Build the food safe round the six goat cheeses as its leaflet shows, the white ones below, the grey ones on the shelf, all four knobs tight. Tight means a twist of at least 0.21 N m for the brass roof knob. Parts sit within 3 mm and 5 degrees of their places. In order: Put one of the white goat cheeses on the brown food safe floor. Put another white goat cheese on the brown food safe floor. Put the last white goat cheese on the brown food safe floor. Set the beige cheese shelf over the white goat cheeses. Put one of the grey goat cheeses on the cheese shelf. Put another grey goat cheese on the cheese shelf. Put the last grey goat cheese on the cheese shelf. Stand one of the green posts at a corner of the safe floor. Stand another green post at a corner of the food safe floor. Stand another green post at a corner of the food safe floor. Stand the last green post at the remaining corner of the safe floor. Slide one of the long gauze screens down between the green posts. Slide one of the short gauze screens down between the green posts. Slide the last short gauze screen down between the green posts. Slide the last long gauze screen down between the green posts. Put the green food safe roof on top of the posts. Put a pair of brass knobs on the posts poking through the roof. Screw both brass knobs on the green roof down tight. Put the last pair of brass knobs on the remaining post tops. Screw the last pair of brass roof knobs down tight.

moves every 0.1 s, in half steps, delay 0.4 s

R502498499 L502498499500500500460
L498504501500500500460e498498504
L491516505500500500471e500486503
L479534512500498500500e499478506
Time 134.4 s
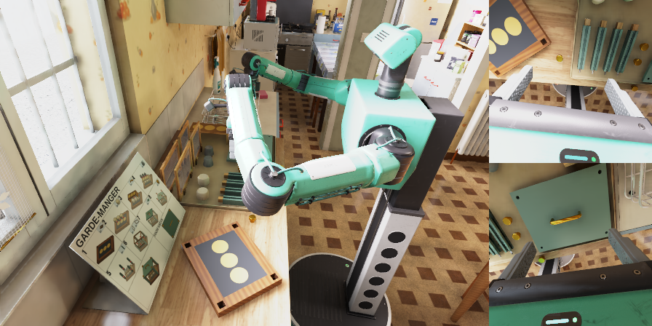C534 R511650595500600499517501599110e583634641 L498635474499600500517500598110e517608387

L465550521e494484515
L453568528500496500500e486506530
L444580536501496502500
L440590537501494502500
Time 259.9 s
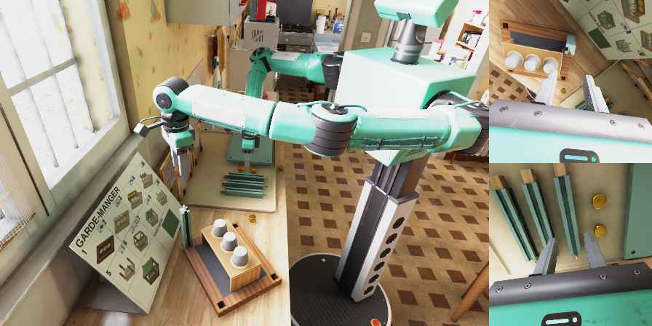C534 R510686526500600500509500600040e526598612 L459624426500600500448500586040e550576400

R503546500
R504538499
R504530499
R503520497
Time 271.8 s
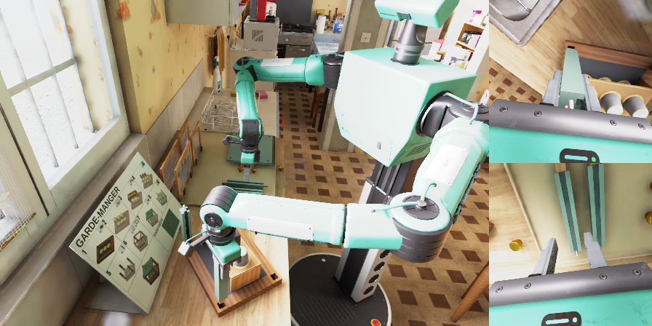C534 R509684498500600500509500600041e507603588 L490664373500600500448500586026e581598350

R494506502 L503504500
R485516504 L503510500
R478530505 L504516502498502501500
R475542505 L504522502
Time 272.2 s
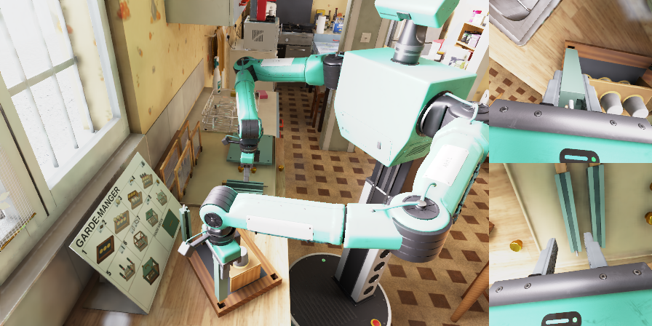C534 R509684498500600500509500600041e507603588 L490664373500600500448500586026e581598350

R483550504e496514485 L504526502
R493552501 L503526500
R500550500 L503524500
R503546500 L503524500
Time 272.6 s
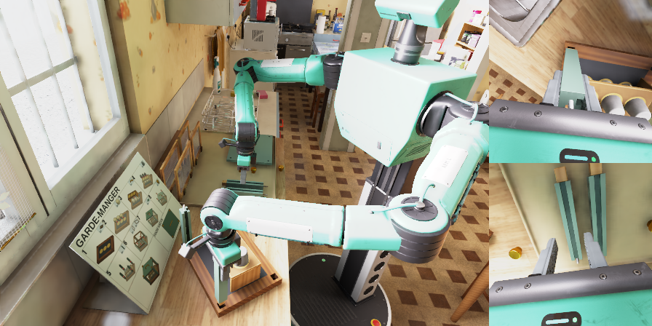C534 R504690499500600500509500600041e508605587 L490668373499600500449500586026e581599350

R503538500500502500500 L503520500
R503530500 L503512500
R503520500 L503504500
R503512500
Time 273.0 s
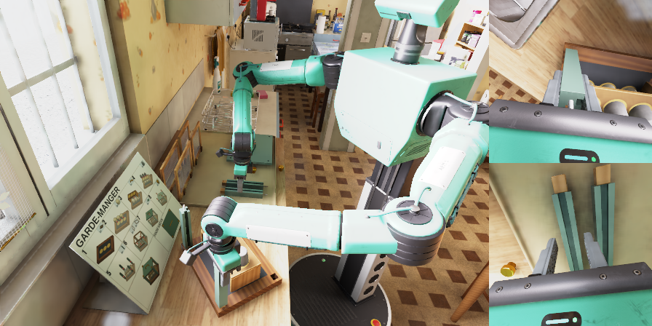C534 R503701499500600500509500600041e507609585 L490674373500600500449500586026e581602351

R502506499
R502500499
hold
hold
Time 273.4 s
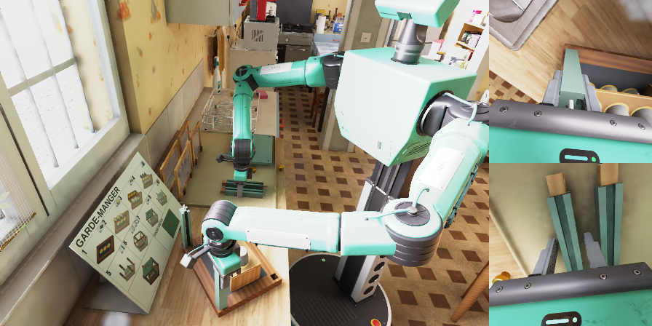C534 R503706499500600500510500600041e507612583 L490675373499600500449500586026e581603352

R502498499500500500460
hold
hold
R501498502
R501496502
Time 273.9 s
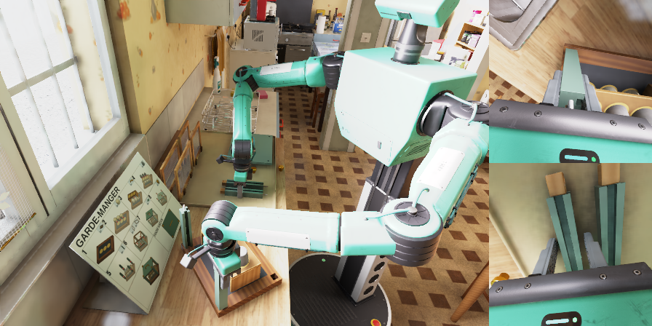C534 R503707499500600500510500600041e507612583 L490675373500600500449500586026e580603352

R503490500
R502478499
R502460499
R502442499
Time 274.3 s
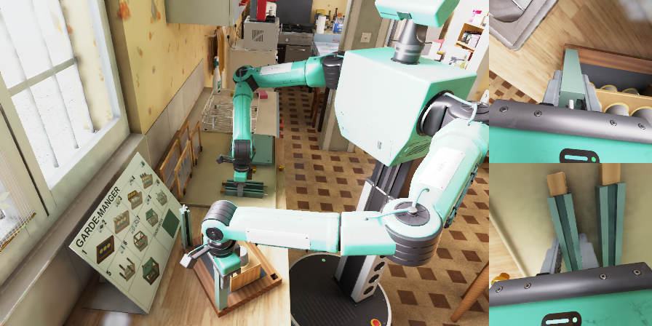C534 R503707499500600500510500600026e507612583 L490675373500600500449500586026e580603352

R502426499500498500500
R500424500
R502436499500500500500
R502456499
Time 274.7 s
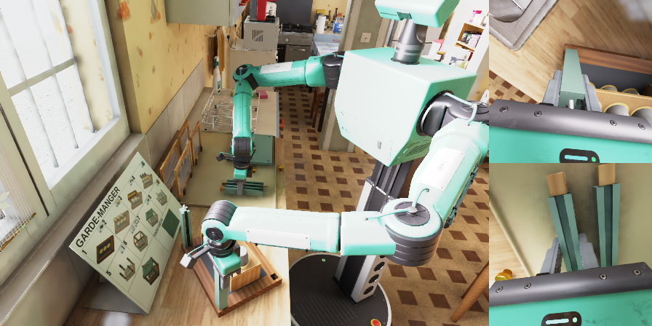C534 R503701499500600500510500600026e507608585 L490675373500600500449500586026e580603352

R502476499e496486498
hold
hold
hold
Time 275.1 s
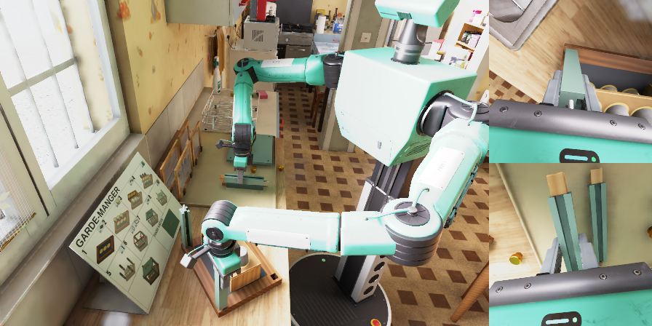C534 R503687499500600500509500600026e508603588 L490675373500600500449500586026e580603352

L503504500500500500515
hold
hold
L503496500
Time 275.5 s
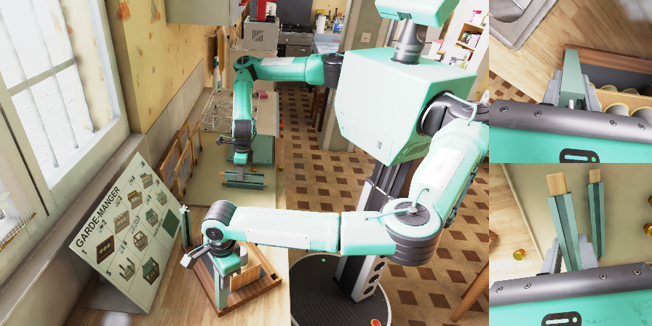C534 R503685499500600500509500600026e508602588 L490675373500600500449500586026e580603352

hold
hold
L503496500
L503490500
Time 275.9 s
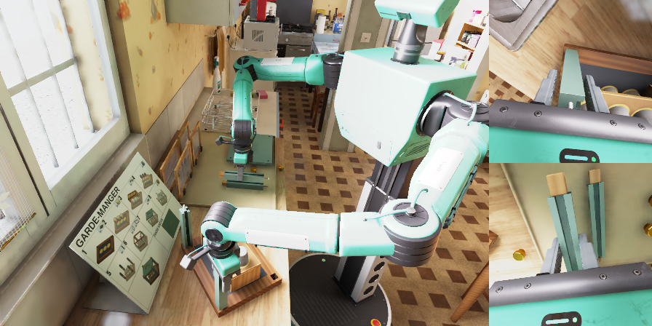C534 R503685499500600500509500600026e508602588 L490676373500600500449500586041e580603352

R502498499 L503480500
R504496489495504497500 L503464500
R508494475487508490500 L503448500
R510490456479514481500 L505432503
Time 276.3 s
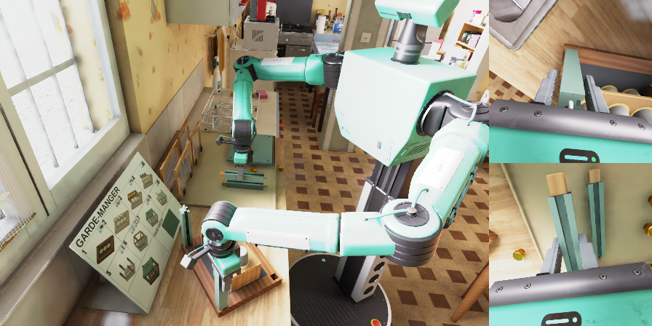C534 R503685499500600500509500600026e508602588 L490676374500600500449500586041e580603352

R513486437473520473500 L507422512500500500509
R516482419464526465500 L514420533500498500500
R519480409460528458500 L522424555500496500500e496458498
R518476405459528453500 L533436581500496500500e496468501
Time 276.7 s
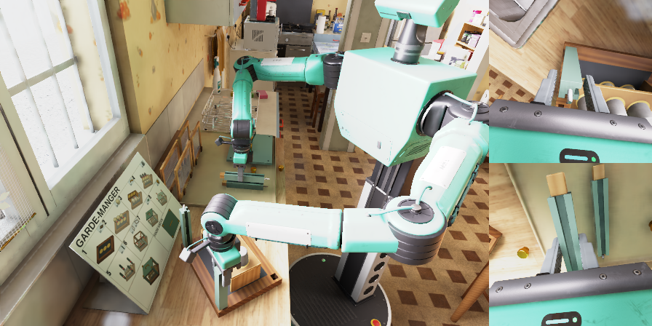C534 R504685495505600494514506599026e508603588 L490667374500600500449500586041e581598350

R517474404459528451500 L540446602502494499500e492478506
R517472404462528448500 L544452614502494499500
R518474405464526447500 L545454618502494499500
R516472406464522444500 L548456621500494500500
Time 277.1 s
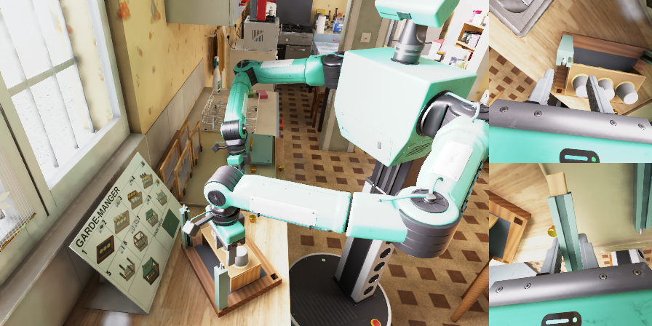C534 R507681478528590466535523591026e507609585 L494651382499600499447500585050e582590349

R515470408466518443500 L545456618500492500500
R516468409469516440500 L542460608502494499500
R514470410470514439500 L536466592502496499500
R512472420473510445500 L528474565502496499500
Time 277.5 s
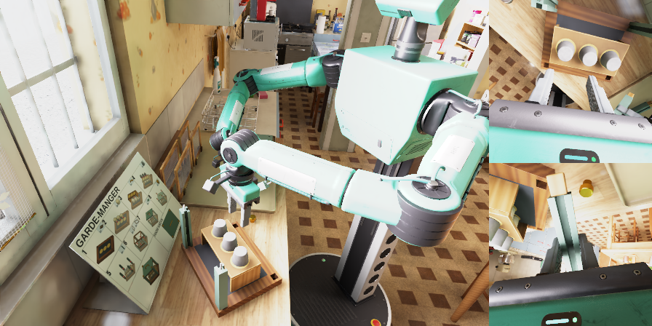C534 R510676458548562438561526575026e509620578 L503641406499600500444500583050e578586352

R511476431476506455500e517568439 L519484542
R509480451483504467500 L511492520e492494509
R507486468489502478500 L505496506500500500500
R503490485
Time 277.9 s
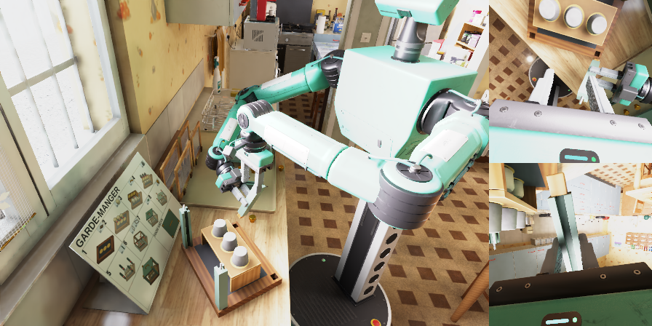C534 R511670441559527424576513564026e511634568 L510634426499600500441500581050e573583356

hold
R503498500500500500500
hold
R503498500
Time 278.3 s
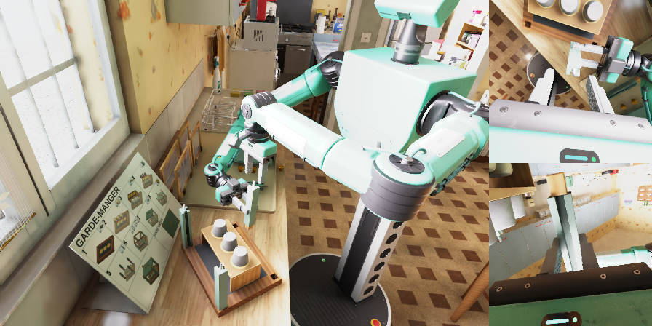C534 R513666430561501421579501561026e515644558 L512632431499600500440500580050e571581359

hold
hold
hold
hold
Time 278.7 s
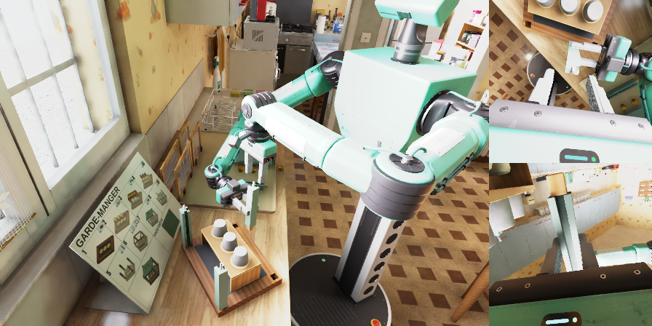C534 R513666430561500421579500561026e515644558 L512632431500600500440500580050e571581359

L503506503
L501514504
L501528504501500502500
L501538504
L501548504
L503552503501500502500
L503554500
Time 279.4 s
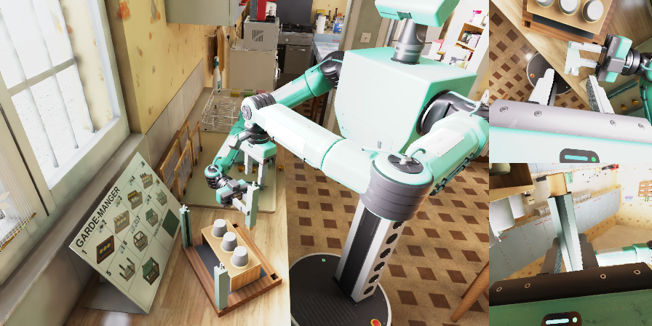C534 R513666430561500421579500561026e515644558 L512635432500600500440500580050e571583359

L504552499
L503542500
L503536500
L503524500
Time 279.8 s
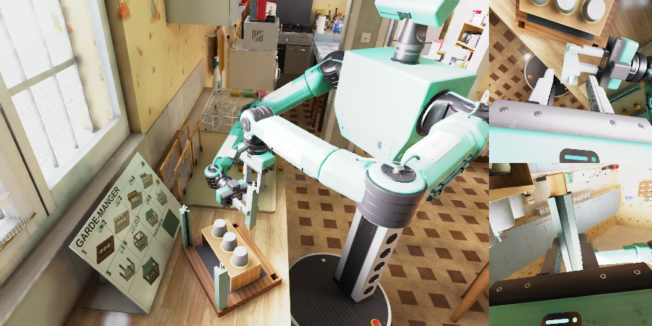C534 R513666430561500421579500561026e515644558 L511644432499600501440499580050e571587359

L503514500
hold
L503500500
L503498500498500501460
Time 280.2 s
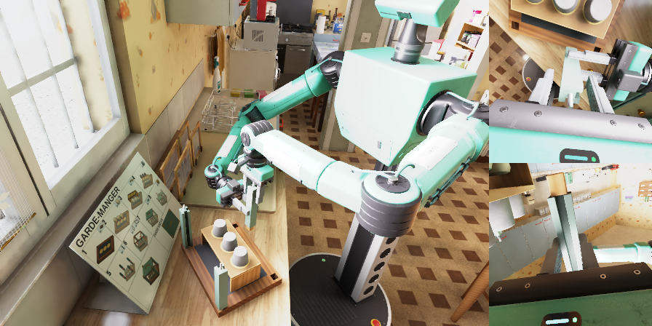C534 R513666430561500421579500561026e515644558 L511654432499600501440499580050e571593359

L503498500498500501460
L503498500500500500460
L503498500500500500474
hold
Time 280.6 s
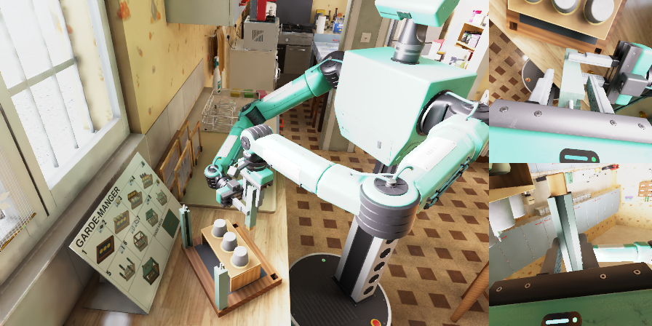C534 R513666430561500421579500561026e515644558 L511656432499600501440499580050e571594360

hold
R504498499500500500519
hold
hold
R503498500
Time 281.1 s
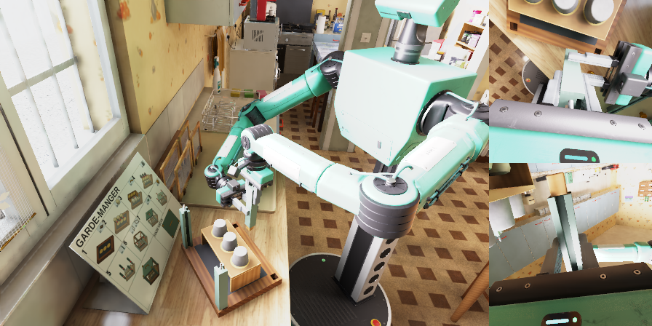C534 R513666430561500421579500561026e515644558 L511656432498600500440499580026e571594360

hold
hold
R501498504
R496498511
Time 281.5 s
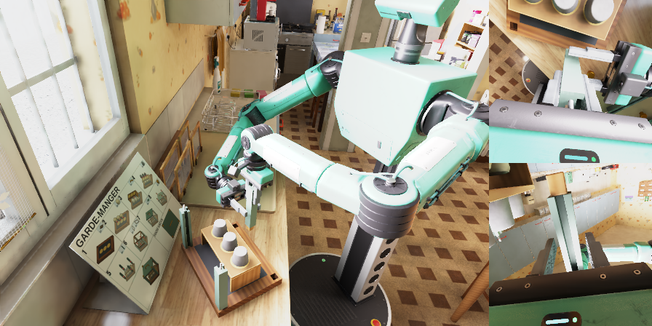C534 R513666430561500421579500561045e515644558 L511656432498600500440499580026e571594360

R487498521
R475498536
R469500551502500506500 L503498500500494500500
R469504567506500513500 L500500503500484500500
R477508576512498524496 L498502507500468500500
R488514583516496536500 L496502511500450500500
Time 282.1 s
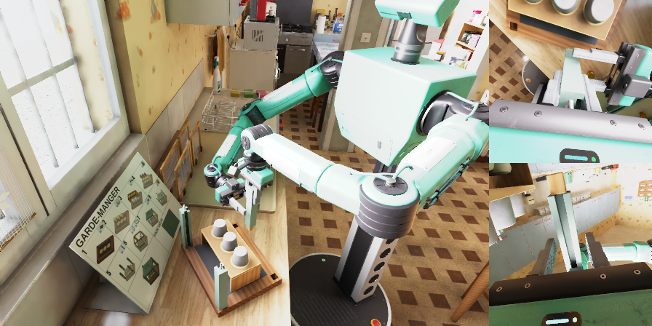C534 R510666433561500420580500561045e515643561 L511656432498600500440499580026e571594360

R502520584522494546500 L493504514502432499500
R511524586527490555500 L490506516502418499500
R514526587530486558500 L490506516500410500500
R513524588530484558500e495422561 L490506516500408500500
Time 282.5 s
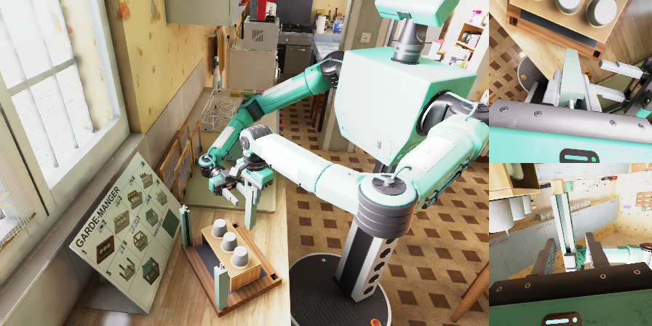C534 R505667445560510421579505561041e514639569 L511656433499600500430499572026e570594360

R514524589533482559500 L490508516500408500500
R514522589533478556500 L490508516500410500500
R511522589536476553500 L488506517500408500500
R508522589536474550500 L489506515500408500500
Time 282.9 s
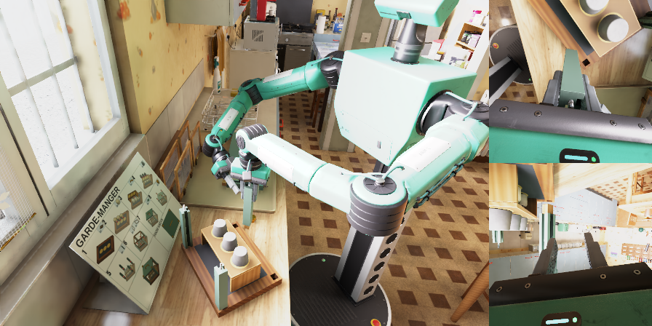C534 R506672463555545429570522568041e514625585 L508658436499600500403499524026e568597364

R507520590539472548500 L490508516500408500500
R508518592541470547500 L490508516500408500500e488508520
R509514586540472542500 L488506517500410500500e485508525
R509512578536474535500 L488506517500410500500
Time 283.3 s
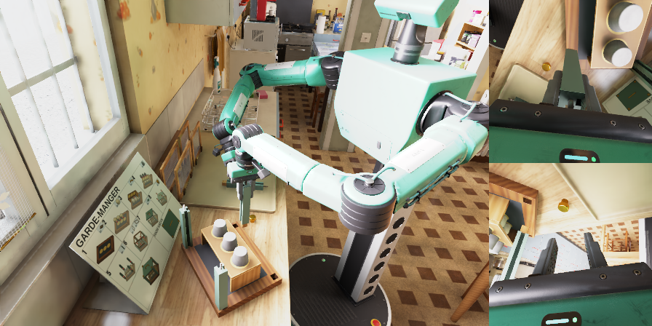C534 R508678482537579451548528583041e515611596 L505660440499600500409500458026e565600368

R510508562532480526500 L490508516500408500500
R510506544522486518500 L490508516499406498500
R509502524513492510500 L490504516499414498500
R506500511507496505500 L490504513500424500500
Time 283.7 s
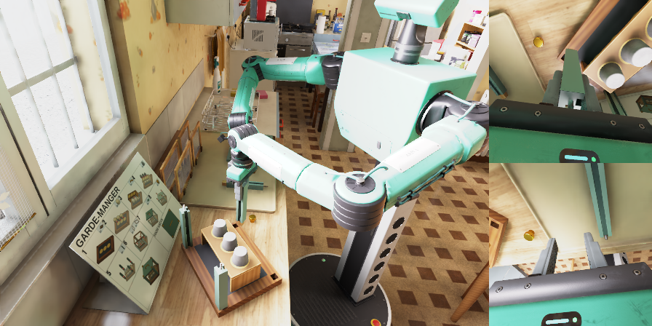C534 R509682502514597482522515596041e517604601 L502662444500600500456500410026e563602372

L493504511500440500500
L498502507500458500500
L500500503498476501500
L503498500498490501500
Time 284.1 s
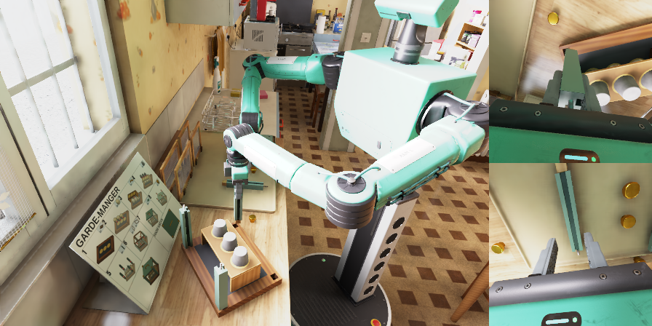C534 R510684512500600499510501600041e518604602 L499664448500600500527500404026e561607378

L503498500500498500500
hold
hold
R494506499500500500503 L504502499
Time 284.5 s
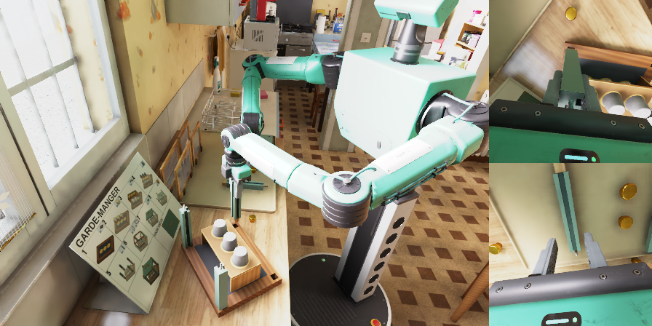C534 R510684512500600500509500600041e518604602 L498664449500600500551500414026e560608379

R484516500 L504508499
R477530501500500500496 L504516499500500503500
R476542502 L503524497
R483550501 L505526496498500501500
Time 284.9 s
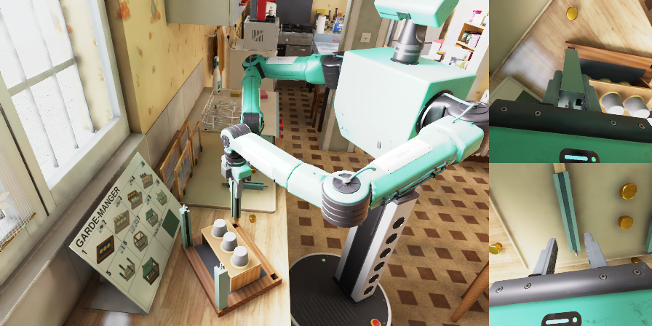C534 R510684512500600500509500600041e518604602 L498665449500600500552500414026e560608379

R493552501501500502500 L506526498
R500550500e490516482 L503526500
R502544499 L503526500
R502538499500500500500 L504520499
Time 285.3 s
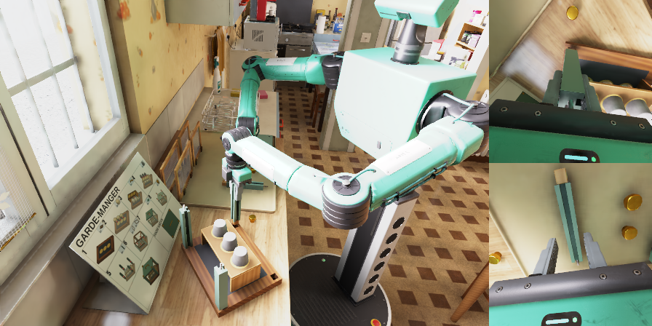C534 R506690512500600500509500600040e517606601 L498668449499600500552500414026e560609379

R504530499 L504512499
R503522500 L504506499
R503512500
R502504499
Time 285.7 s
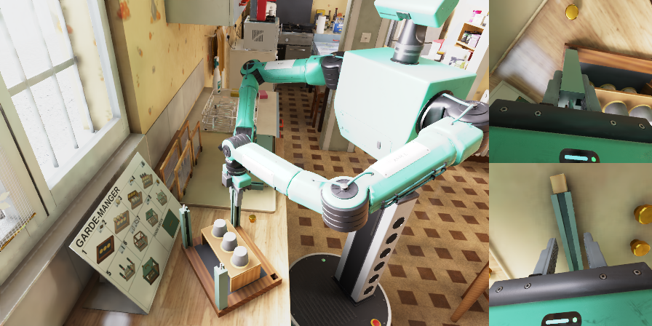C534 R504701512500600500509500600040e516609598 L498674449499600499552500414026e561612380

R502500499
hold
hold
R503498500500500500461
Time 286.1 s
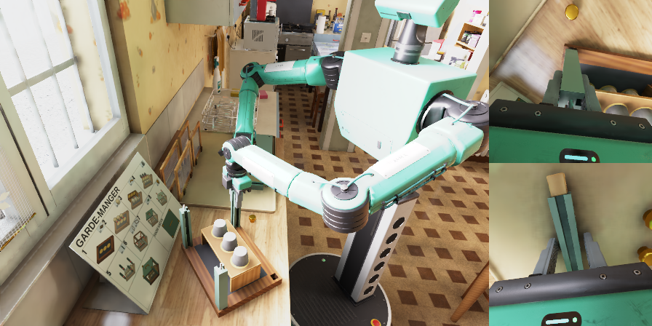C534 R504706512500600500509500600040e516612596 L498675449499600499552500414026e561613380

hold
hold
hold
R502492499
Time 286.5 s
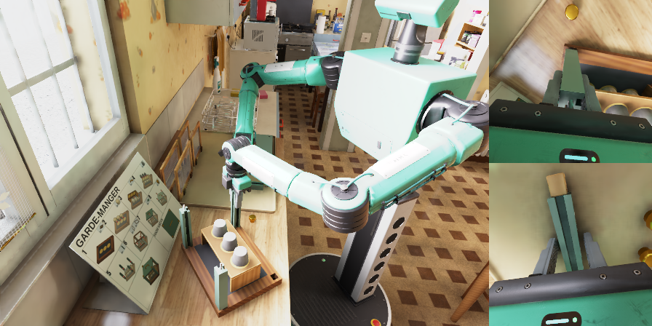C534 R504707512500600500509500600027e516612596 L498675449499600499552500414026e561613380

R502484499
R502470499
R502450499
R502432499500502500500
R502422499
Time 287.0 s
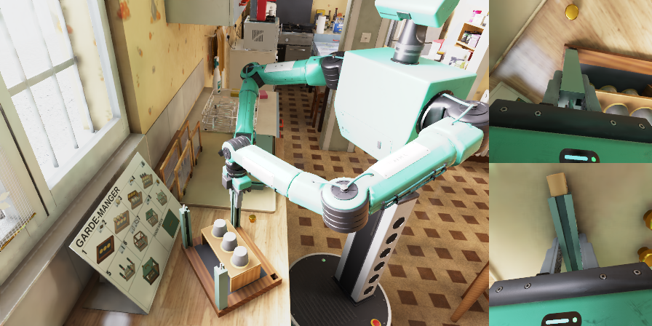C534 R504706512500600500509500600026e516611597 L498675449499600499552500414026e561613380

R502428499
R502448499
R502468499
R503486500
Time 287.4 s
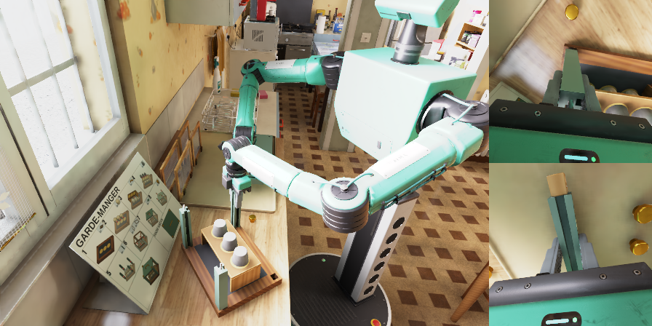C534 R504697513500600500510500600026e516608599 L498675449499600499552500414026e561613380

R502494499
hold
hold
hold
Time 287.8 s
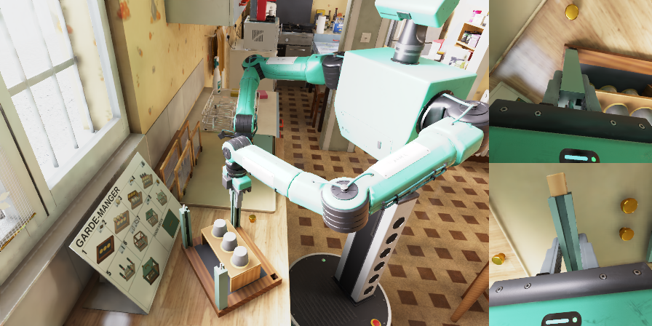C534 R504686513500600500510500599026e517604601 L498675449499600499552500414026e561613380

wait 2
R503500497
hold
R502498499
hold
L504504499500500500515
L504504499500500500514
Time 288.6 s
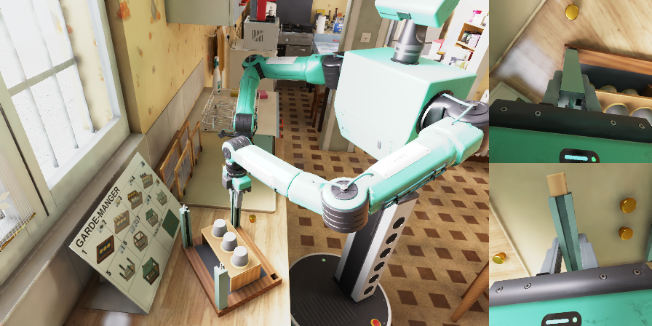C534 R504685512500600500510500599026e517604601 L498675449499600499552500414026e561613380

hold
hold
R503496497
R504484492496502498500
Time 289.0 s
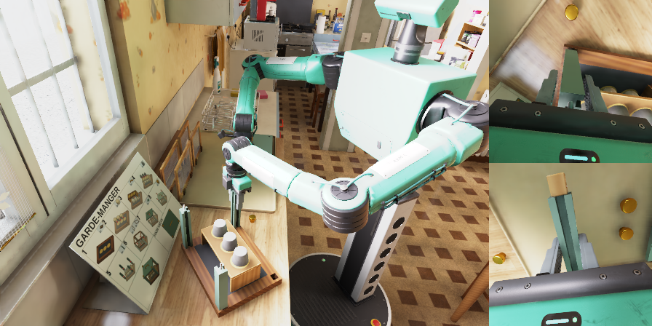C534 R504685512500600500510500599026e517604601 L498676449499600499552500414041e561613380

R502468483492506494500
R503444472487510487500 L502490499
R505424462480514482500 L502482499
R509400451474518478500e501472507 L503466500
R512386446472520472500e500470510 L504450499
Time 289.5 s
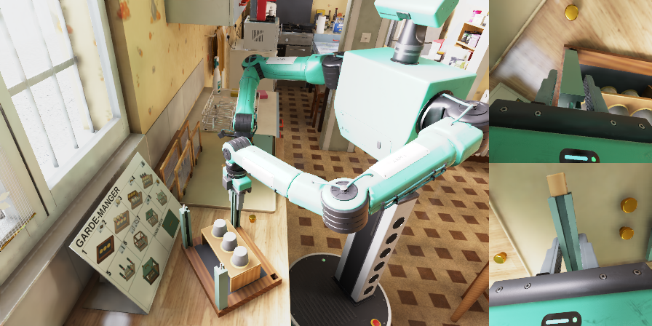C534 R504684512501600499511501599026e517603601 L498676449499600499552500414040e561613380

R514376445470520470500e499472506 L503430497500502500500
R516378443471520467500 L503414495500508500500
R513378440471520464500 L510400490500522500500
R506384438472520463500 L516388482500538500510
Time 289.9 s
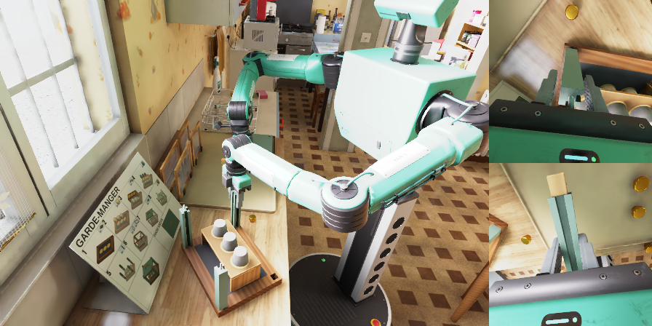C534 R505666503514597482523514596026e517597603 L498671449499600499552500414040e561610379

R493402428474518465500 L522382474502558499500
R477422418474518462500 L527376467502574499500
R459450406474516462500 L529378463502584499500
R447474398475516461500 L531378462499586498500
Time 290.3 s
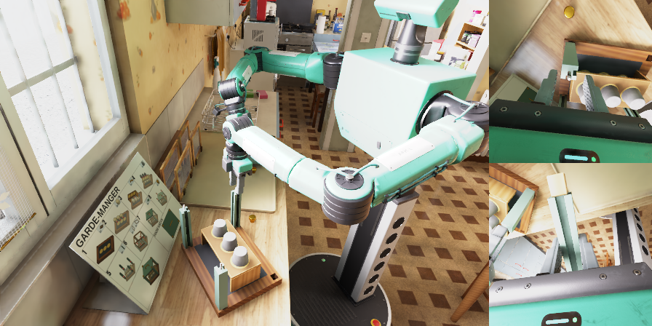C534 R507641491532585459542526587026e516594603 L499653448499600499542500409040e560599376

R444488394477516459500e456540415 L531374462499588498500e523408471
R451492393477514459500 L531376462502588499500e530384473
R479498398478512461500 L529388466502580499500e532402476
R512504402478510461500 L527406470502566499500e528418487
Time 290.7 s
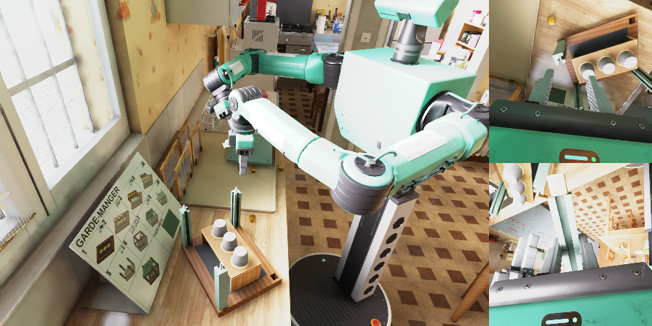C534 R500626474547565441559527576026e509599591 L504627441499600500488500401050e563585369

R549510408477510459500 L520432481502548499500e521442493
R575514415479508458500 L513454487500532500500e514458499
R584516426481504461500 L508476494500516500500
R575512441485502469500 L505492496
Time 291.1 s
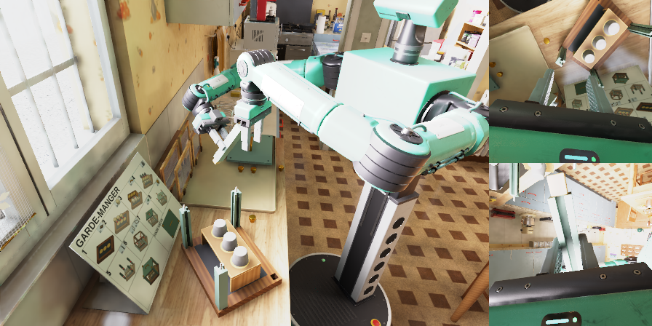C534 R492625454556542429571519568026e503606578 L509605435499600500439500421050e569568364

R557510456488502476500
R540506470492502484500
R523500487
R510498497
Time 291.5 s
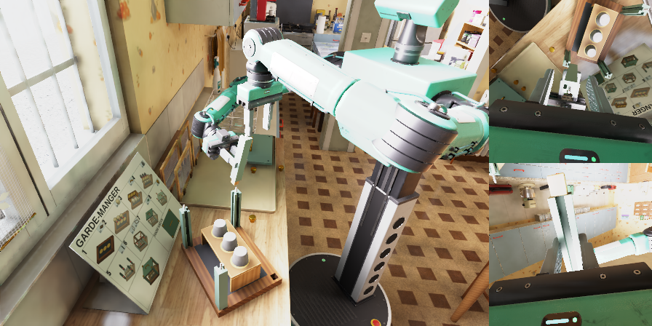C534 R506627435561510422578505562026e505624566 L512595432500600500420500440050e573558363

hold
hold
L501506502
L501514502
